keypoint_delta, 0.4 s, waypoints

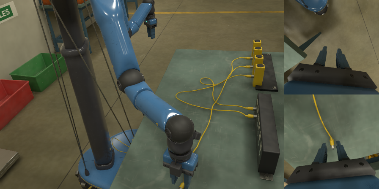R 53 693 523, 0 100 0, 87 0 -49, 32. L -2 645 1682, 0 100 1, -45 -1 89, 32. Base. Camera 1530, -6 55 83, 99 10 0

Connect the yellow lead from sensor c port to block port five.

R503524501500500502499501499 B500500500
